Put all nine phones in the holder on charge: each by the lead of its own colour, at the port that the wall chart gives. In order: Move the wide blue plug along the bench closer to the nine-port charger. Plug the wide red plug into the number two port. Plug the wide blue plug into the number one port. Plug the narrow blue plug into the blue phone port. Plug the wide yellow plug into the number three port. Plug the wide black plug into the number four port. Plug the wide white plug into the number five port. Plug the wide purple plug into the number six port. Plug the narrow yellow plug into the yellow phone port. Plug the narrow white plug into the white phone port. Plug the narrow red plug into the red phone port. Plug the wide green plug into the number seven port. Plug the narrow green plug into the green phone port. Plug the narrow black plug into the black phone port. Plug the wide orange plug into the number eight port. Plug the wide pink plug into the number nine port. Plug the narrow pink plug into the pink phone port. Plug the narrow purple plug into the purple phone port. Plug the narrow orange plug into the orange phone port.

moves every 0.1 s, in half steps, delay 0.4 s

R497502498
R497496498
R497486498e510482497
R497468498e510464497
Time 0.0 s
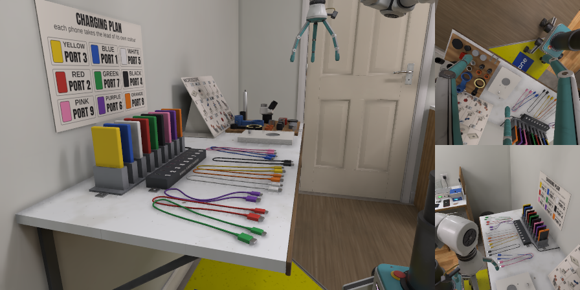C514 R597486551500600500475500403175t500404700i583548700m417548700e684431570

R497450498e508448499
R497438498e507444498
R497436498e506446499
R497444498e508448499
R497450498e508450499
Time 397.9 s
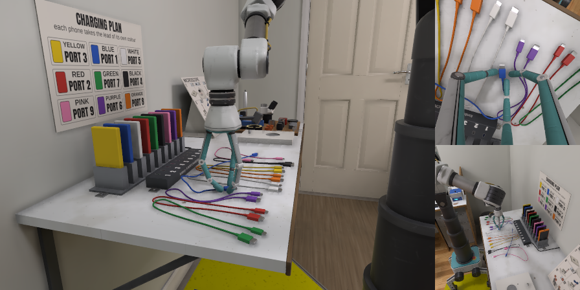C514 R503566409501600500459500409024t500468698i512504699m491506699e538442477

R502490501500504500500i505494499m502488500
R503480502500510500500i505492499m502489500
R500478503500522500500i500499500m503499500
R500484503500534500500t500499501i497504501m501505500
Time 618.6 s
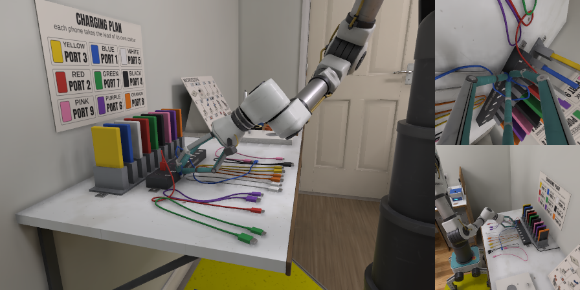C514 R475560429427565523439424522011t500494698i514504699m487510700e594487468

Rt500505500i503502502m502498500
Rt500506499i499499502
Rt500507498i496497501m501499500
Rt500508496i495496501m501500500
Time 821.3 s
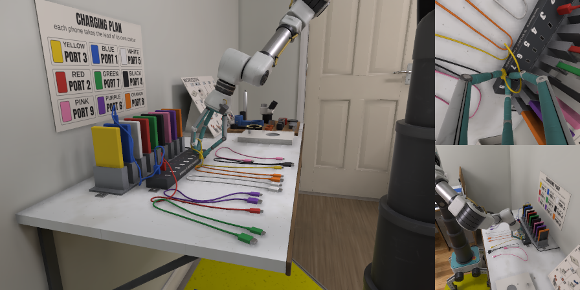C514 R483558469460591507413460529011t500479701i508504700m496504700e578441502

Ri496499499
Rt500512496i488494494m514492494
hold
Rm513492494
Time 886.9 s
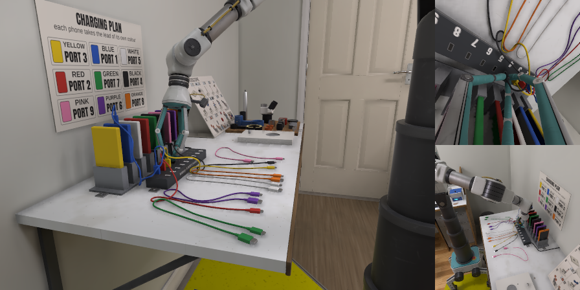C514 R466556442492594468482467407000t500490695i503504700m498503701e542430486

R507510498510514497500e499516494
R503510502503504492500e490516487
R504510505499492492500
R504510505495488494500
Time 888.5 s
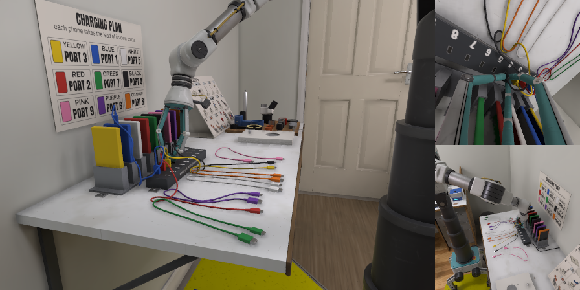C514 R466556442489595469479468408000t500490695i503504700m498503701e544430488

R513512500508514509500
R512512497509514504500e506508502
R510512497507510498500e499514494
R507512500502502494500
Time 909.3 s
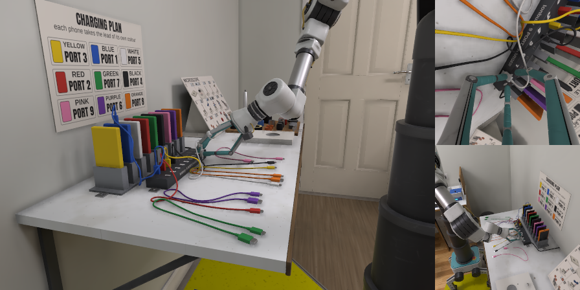C514 R487559469425562523441422518027t500493698i523513700m477513699e587452499

hold
Rt500501500
Rt500501499
R493500502500500500500t500500498
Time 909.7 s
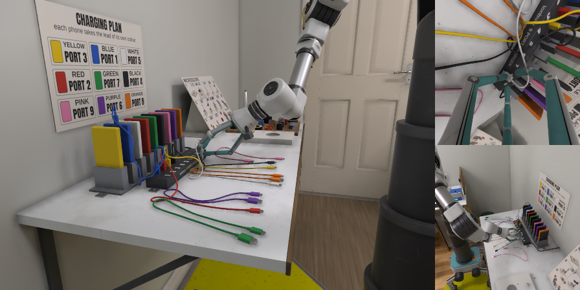C514 R488559469425562523441422518026t500494701i523513700m477513699e587452499

R489498504497500488500t500498498e481482506
R485496506494500475500t500499498e472466511
R481492508491500466500e464452515
R480490507489500462500t500503501e456448512
R478490509489500462500
R477490508489500462500t500504501
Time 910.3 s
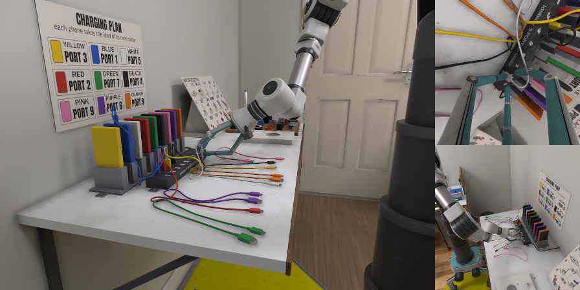C514 R487559469429567521436426520028t500491698i523513700m477513699e585449500

R474492511489500462500t500505501
R473492510488500463500e444460495
R480494507492500474500t500509498
Rt500514496
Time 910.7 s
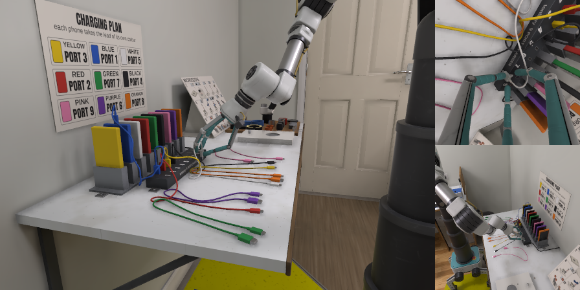C514 R486559469444581517423441523030t500489700i523513700m477513699e578440502

Rt500514496
Rt500514496
Rt500514496
Rt500509497i497499500m502499500
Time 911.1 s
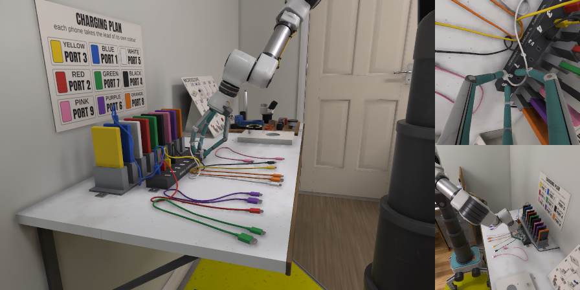C514 R485558470461591511413459527033t500484703i523513700m477513699e572435502

Ri496498500m504498500
R489498502i496498500m504498500
Rt500509497i496498500m504498500
Rt500509497i496498500m504498500
Rt500508497i496498500m504498500
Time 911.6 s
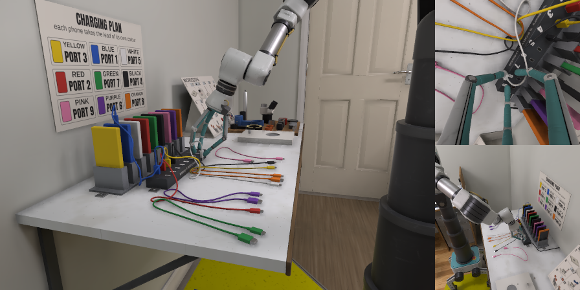C514 R485559470462592511412460527031t500485702i521512699m478513699e572435502

Rt500508497i496498500m504497500
Rt500507497i496498500m504497500
R493500502t500507498i496498500m504498500
Rt500506498i496498500m504498500
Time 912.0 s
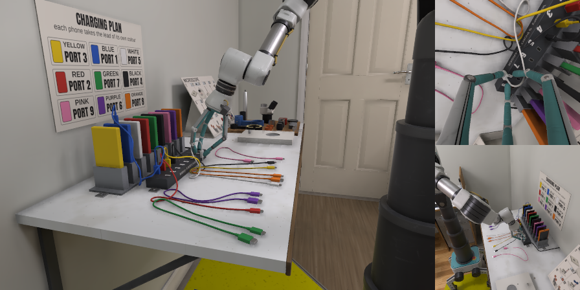C514 R484558470462592511412460527023t500483702i516509699m484510699e571435502

Rt500505498i496498500m504498500
R497498500i496497500m504498500
R500498500t500505498i496497500m504498500
R503498500t500504498i496498500m504498500
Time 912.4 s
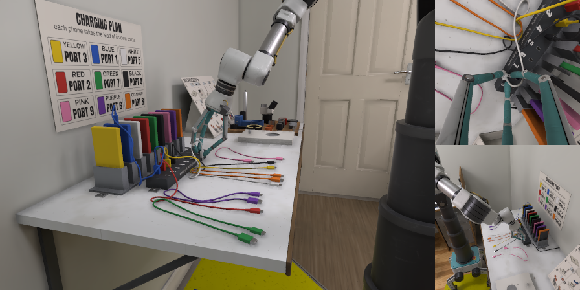C514 R484559470462592511412460527017t500482701i511507699m488507699e571435502

R503498500t500504499i495498500m504497500
R504498498t500503499i495498500m504497500
R507498498t500502500i495497500m505497500
R510498497t500502499i494497499m506497499
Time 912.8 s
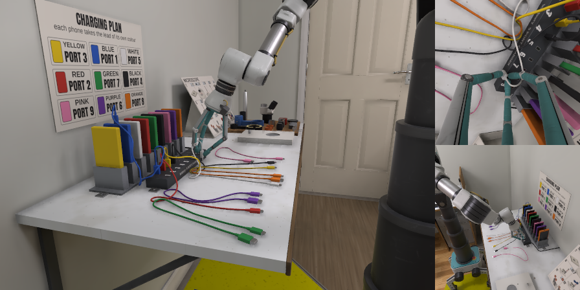C514 R484558470461591511412460526009t500481700i506503700m494504699e572435502

R512498497t500503499i496498498m504499498
R514498495t500511497i487493494m513494494
R514498495t500511496i485493493m514493493
R512498497t500511496i484492493m515492493
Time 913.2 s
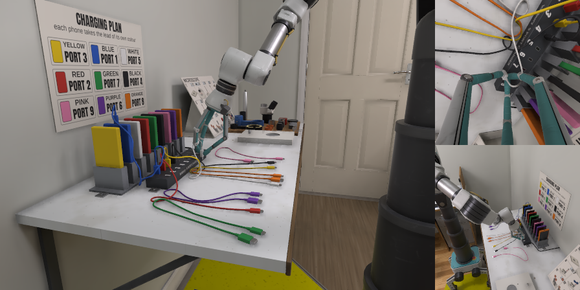C514 R484558470461591512413459526006t500482700i505502701m495502701e573435503

R511496498t500511496i483491492m516491493
R508498499t500512496i482490491m517491492
Rt500513496i481489491m519490491
Rt500514495i479489490m520489490
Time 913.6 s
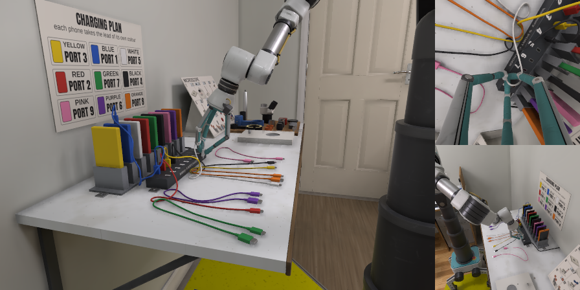C514 R487557469461591511413459526003t500485699i504502700m496502700e574435503

Rt500515495i478488489m521488490
Rt500516495i477487489m523488489
R503498500500498500500t500517494i476486487m524487488
R506480495501486498500t500518493i474486486m525486487
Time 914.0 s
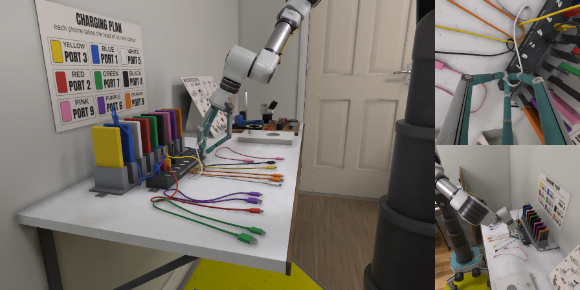C514 R487557469461591511413459526002t500485699i504501700m496502700e575434503

R510460490502472497500t500519493i473485485m526485486
R508450486502462497500t500520493i472484485m528485486e516466515
R503454482502456497500t500521492i471484483m529484484e512470511
R495466484502454497500t500522492i469483483m530483484
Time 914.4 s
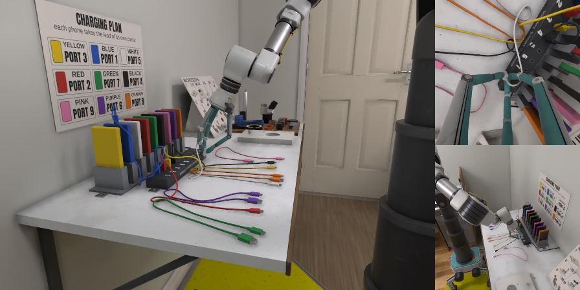C514 R488556468461591511412459525002t500486698i504501700m496502700e575434504

R488476483502454497500t500523491i468482481m531483482
R482484484501454496500t500524491i467481481m532482482e481482498
R479490484501454496500t500525490i466481480m534481480e482490497
R479494484504456495500t500526490i465480479e479496494
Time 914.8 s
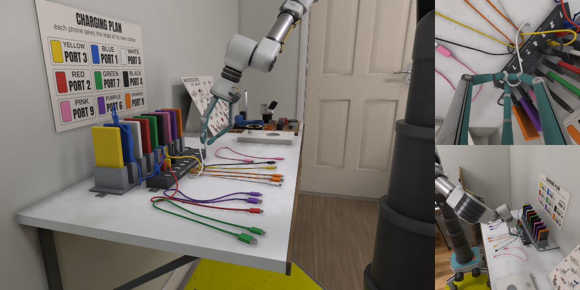C514 R488548465461592503408461502001t500486698i503501700m496502700e578428506

R479494484502456497500t500527489i463479477m536480478
R478494483502454497500t500528488m537479477e463488490
R476494485502454497500t500529488i461478475m538478476e457484488
R478494483504454495500t500529487i460477474m539478475e454484485
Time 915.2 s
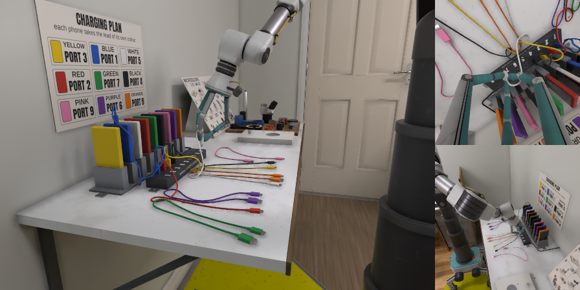C514 R485546462464593493410463476001t500486698i503501700m496502700e576426506

R476494485504454495500t500530487i459477473m540477474e450484483
R476496482504454495500t500531486i458476472m541476473e452488481
R474498481502454497500t500532486i457475471m542476472
R476502482502454497500t500533486i456475470m544475471
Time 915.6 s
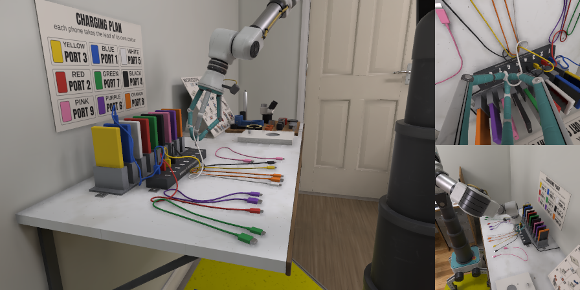C514 R481545459469594486419466452001t500487698i503502700m497502700e570423505

R473504482502454497500t500534485i455474469m545474470
R474508481504456495500t500535484i454473467m546474468
R473512480504456495500i453473466m546473467
R474518481502458497500t500536483i452472465m547473466
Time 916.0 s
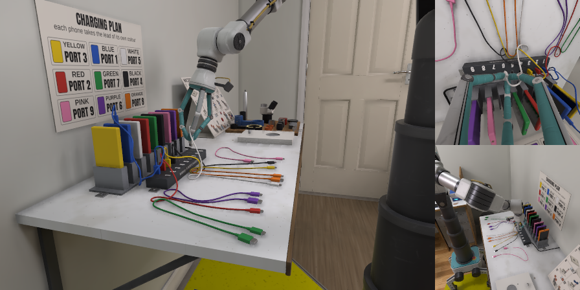C514 R476544455477595479437468429000t500488698i503502700m497502700e563421502

R474524481502462497500t500537482i451472464m548472465
R476528482502464497500
R478526483504468498500
R486518489503478500500
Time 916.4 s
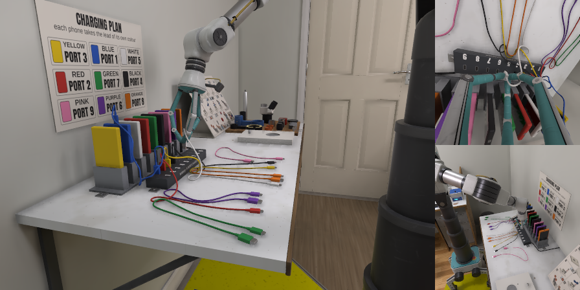C514 R471547452485596475456471415000t500488697i503502700m497502699e553420496

hold
hold
hold
R503504502e489502492
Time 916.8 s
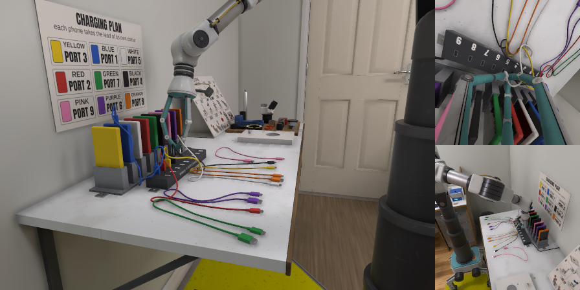C514 R468550449490596474471473408000t500488697i503502700m497502699e546424491

R503508502
R503512502
R504512501
hold
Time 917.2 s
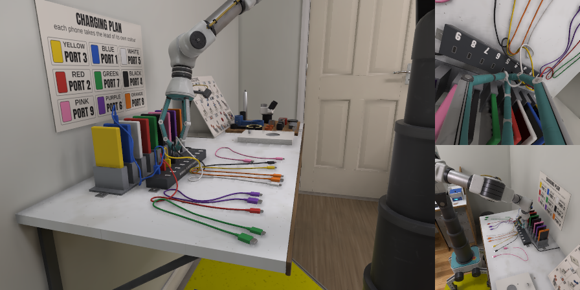C514 R468551449490596475472473408000t500488697i503502700m497502699e545424490

R504504501
hold
hold
R503504502
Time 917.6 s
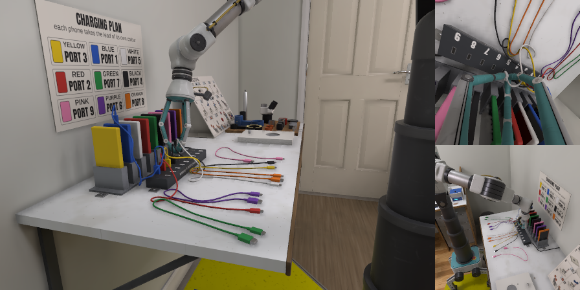C514 R468552449490596475472473408000t500488697i503502700m497502699e545425490

R505508504500498500500
hold
hold
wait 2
R501504498
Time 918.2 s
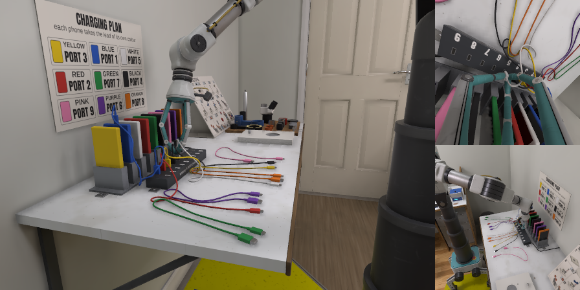C514 R468553450491596475472473408000t500488697i503502700m497502699e545425490

R501506498
R501508498
R503508500
hold
Rt500536483
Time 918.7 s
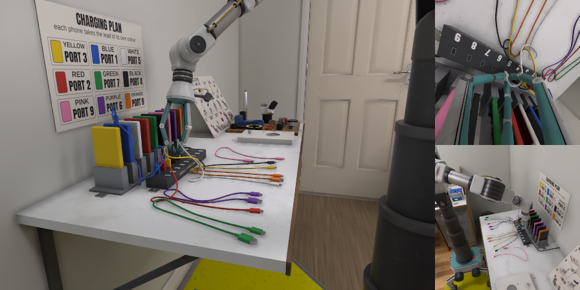C514 R468554449491596475472473408000t500488697i503502700m497502699e545426489

hold
hold
R504508505500496497500
R502510507498490496500
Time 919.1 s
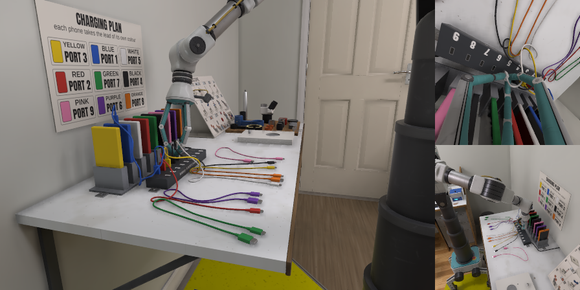C514 R468554449490596474472473408000t500489697i503502700m497503700e545426489

R502510507498486493500
R502512507496488495500
R506512505497498500500
R509510504500510507500
R513510502504518511500e515488514
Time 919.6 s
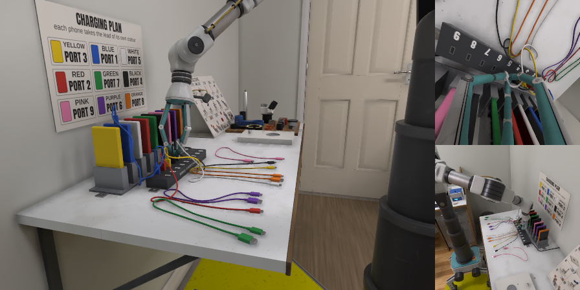C514 R468554449493596474475473407000t500489697i503503700m497503700e544427488

R513508500507522510500e506484509
R510508497509522504500e496486499
R506508499507516498500e487494490
R504508501502504494500
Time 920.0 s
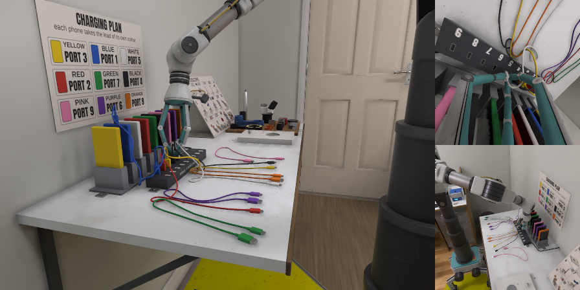C514 R468555450492596472476471407000t500489697i503503700m497503700e545427489

R502508504498492493500
R504508505495488496500
R505508506496488499500
hold
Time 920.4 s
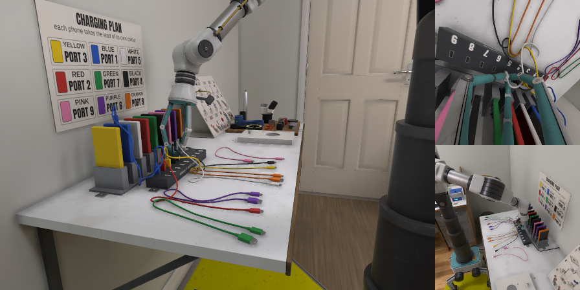C514 R468555449487597478466475409000t500489697i503503700m497503699e544425489

hold
hold
hold
R505510504501498496500
